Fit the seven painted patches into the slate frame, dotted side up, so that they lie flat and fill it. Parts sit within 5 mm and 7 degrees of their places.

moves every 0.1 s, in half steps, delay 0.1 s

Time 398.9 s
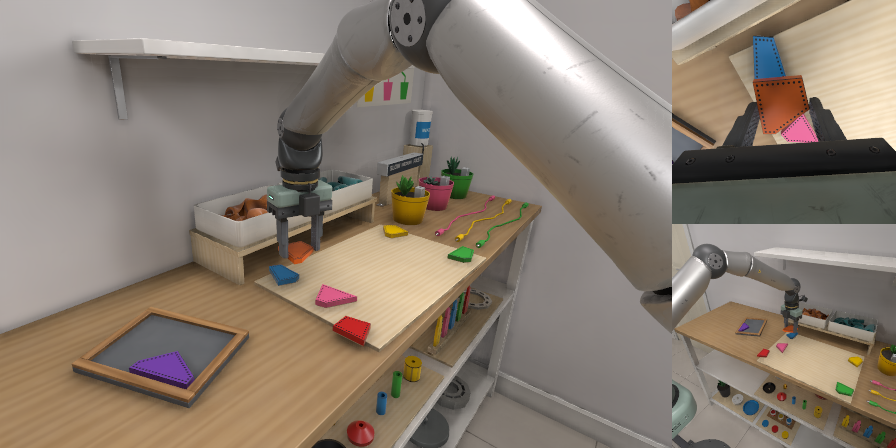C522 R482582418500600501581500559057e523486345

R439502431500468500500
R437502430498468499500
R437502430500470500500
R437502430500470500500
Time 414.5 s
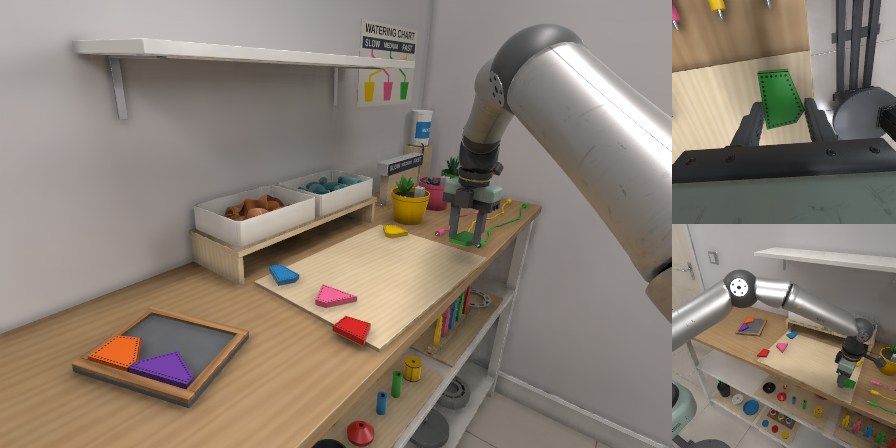C522 R574585454501600500572500431046e557498371

R427468465500492500500e452460462
R417486459500492500500
R412498455498492499500
R413502451498492499500
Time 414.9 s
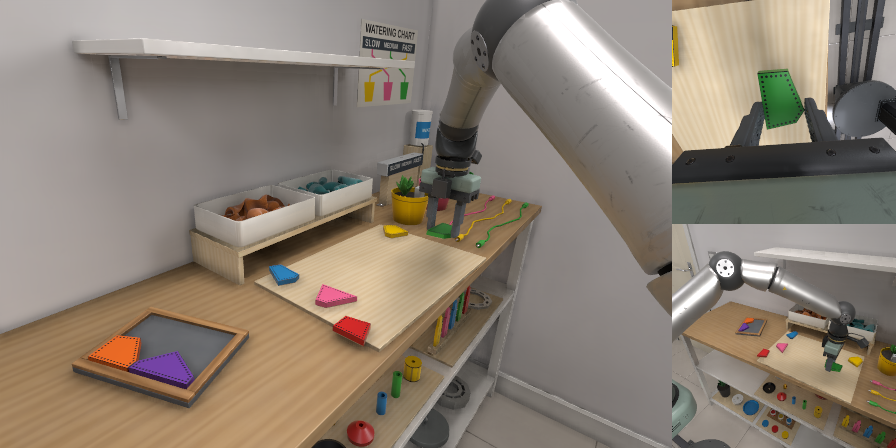C522 R555579444501600500576499435046e545488360

R410504453500492500500
R409502452500492500500
R412500453500492500500
R417500453500492500500
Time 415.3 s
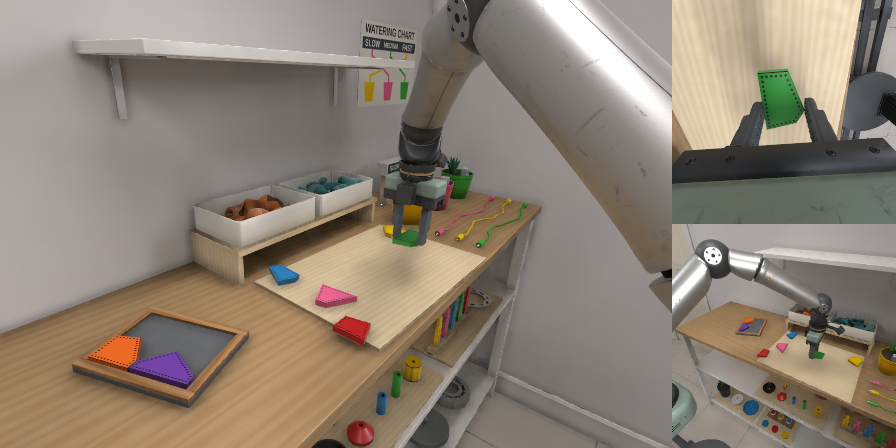C522 R535580433501600501580500440046e536482351

R417502453498492499500
R414502454500492500500
R413502458500492500500
R415500458500492500500
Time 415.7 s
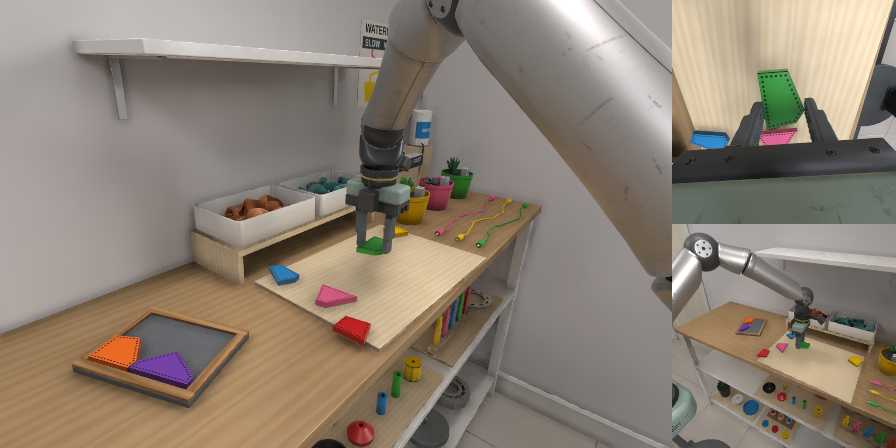C522 R516580423501600500584499445046e528480343

R415500458500492500500
R416500456499492502500
R416500456499492502500
R415500458500492500500
